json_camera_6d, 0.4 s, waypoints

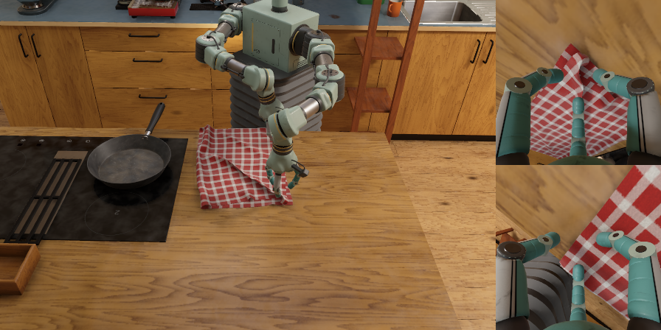R 115 -124 1714, 28 74 61, -95 29 10, 55, tips 0 -36 147, 31 18 147, -31 18 146. L 103 67 1406, 2 75 66, -31 63 -71, 45, tips 0 31 147, 27 -15 147, -27 -16 147. Camera 980, 1 -79 -62
{"right": {"position": [0.115, -0.124, 1.714], "rotation": [0.104, 0.614, -0.783, -0.953, 0.285, 0.097], "gripper": 0.055, "thumb": [0.000, -0.036, 0.147], "index": [0.031, 0.018, 0.147], "middle": [-0.031, 0.018, 0.146]}, "left": {"position": [0.103, 0.067, 1.406], "rotation": [0.950, 0.194, -0.246, -0.313, 0.626, -0.714], "gripper": 0.045, "thumb": [0.000, 0.031, 0.147], "index": [0.027, -0.015, 0.147], "middle": [-0.027, -0.016, 0.147]}}

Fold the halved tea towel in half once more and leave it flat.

{"right": {"position": [0.115, -0.122, 1.716], "rotation": [0.104, 0.618, -0.779, -0.953, 0.286, 0.100], "gripper": 0.058, "thumb": [0.000, -0.036, 0.147], "index": [0.032, 0.021, 0.148], "middle": [-0.030, 0.019, 0.147]}, "left": {"position": [0.117, 0.094, 1.385], "rotation": [0.999, 0.030, -0.033, -0.045, 0.581, -0.812], "gripper": 0.046, "thumb": [0.000, 0.031, 0.147], "index": [0.027, -0.016, 0.147], "middle": [-0.027, -0.016, 0.147]}}
